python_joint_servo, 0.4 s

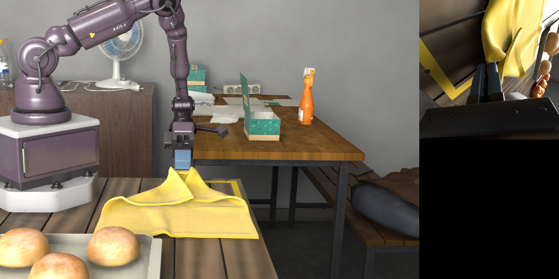R joints -55 59 23 110 -66 68 84, 184 264 52, 50 -50 -71, 50 -50 70, 3. Camera 1025 -605 417, -64 73 -24, 75 66 3
arm.servo_j([-0.960, 1.025, 0.408, 1.914, -1.159, 1.192, 1.468])
arm.gripper.move(0.003)

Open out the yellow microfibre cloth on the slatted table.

arm.servo_j([-0.938, 1.121, 0.455, 1.863, -1.221, 1.230, 1.517])
arm.gripper.move(0.004)
